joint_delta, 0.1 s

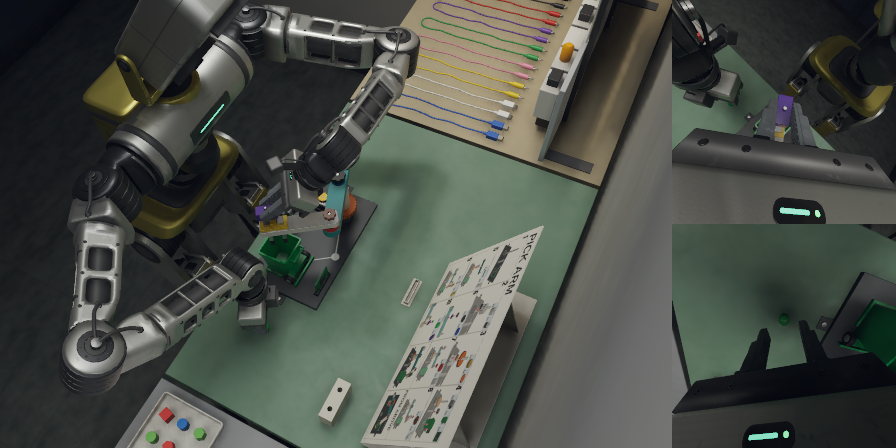R joints 100 57 -125 136 -106 68 50, 289 -203 55, 0 0 -100, -51 86 0, 41. L joints 85 21 -81 109 -55 74 -60, 245 -61 227, -58 -41 -71, -58 82 0, 19. Torso joints 404. Base. Camera 739 -546 1231, -31 43 -85, 88 48 -7

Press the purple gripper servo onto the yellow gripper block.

L502497499498499502502481 B500500500
